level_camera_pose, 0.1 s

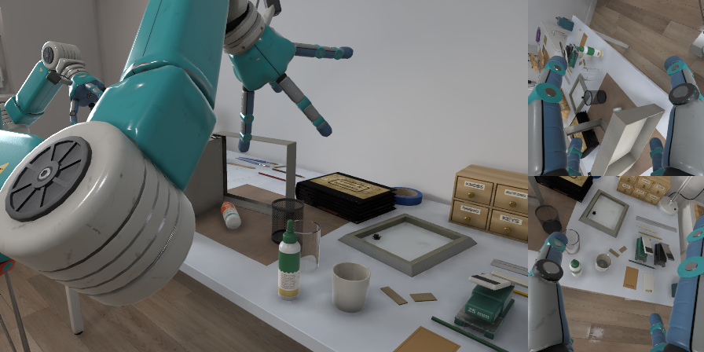R 48 72 569, 55 69 46, 38 28 -88, 126, tips 0 -73 123, 95 0 110, 0 72 123, -95 0 110. L -371 153 954, 62 64 -46, -75 30 -59, 126, tips 0 73 123, 73 0 123, 0 -73 123, -73 0 123. Camera 464, 0 29 96, 100 0 0
R512518392555569546538528412126t500500500i500500500m500500500r500500500 L407538488562564454425530441126t500500500i500500500m500500500r500500500

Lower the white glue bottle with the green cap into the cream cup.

R517529395552574543536526411126i502500498r498500498
